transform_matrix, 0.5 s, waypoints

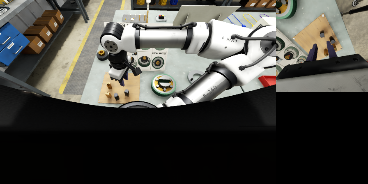R 499 71 169, 0 0 -100, -92 38 0, 32. Base. Head 0 63. Camera 233 0 564, 45 0 -89, 0 -100 0
matrix: -0.385 -0.923 0.004 0.499 -0.923 0.385 -0.001 0.071 0.000 -0.004 -1.000 0.169; gripper: 0.032
base: 0.000 0.000 0.000
head: -0.001 1.099

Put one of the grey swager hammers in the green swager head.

matrix: -0.384 -0.923 0.003 0.498 -0.923 0.384 -0.001 0.071 -0.001 -0.003 -1.000 0.146
